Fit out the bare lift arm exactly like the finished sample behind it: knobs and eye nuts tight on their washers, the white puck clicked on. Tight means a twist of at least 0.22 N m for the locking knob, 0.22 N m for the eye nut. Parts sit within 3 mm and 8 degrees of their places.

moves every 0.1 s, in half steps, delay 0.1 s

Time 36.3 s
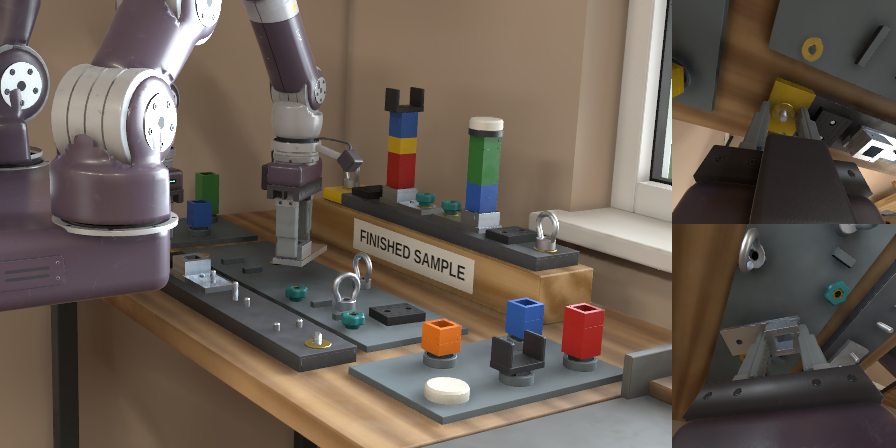C512 R487589636500600499469499405040e468483592 L434597660500600500568500427046e420473645

R489472435500466500500 L497498496502498500495
R484480417500456500500
R483488408498452500500 L502496498
R482492404498450500500 L506488501500502500500
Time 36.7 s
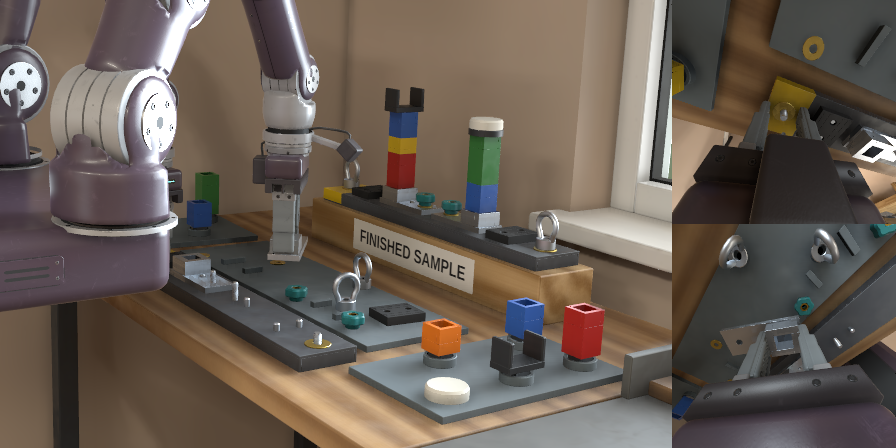C512 R485585622500600500496500400040e466474584 L434597660500600501569500427039e420473645

R482494404498448500500 L515480508500504500500
R482496406498450500500 L540482523500512500500
R483498413500454500500 L562490536500518500500
R485500425500460500500 L566498539500520500500
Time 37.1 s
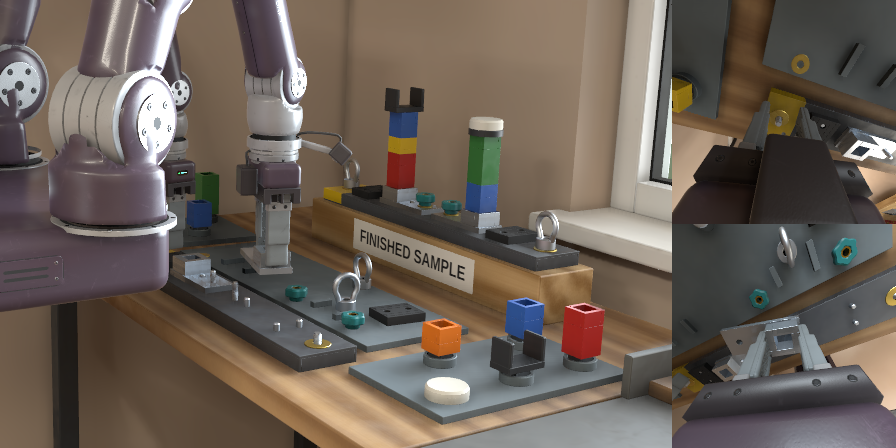C512 R481584601500600500534500406040e465467573 L440594664500600501564500423039e421472644

R487502439498468500500 L557502534500518500500
R492502459498478500500 L538508523500512500500
R494502475498488500500 L520512511502506498500
R496500486500494500500 L507508503502502498500
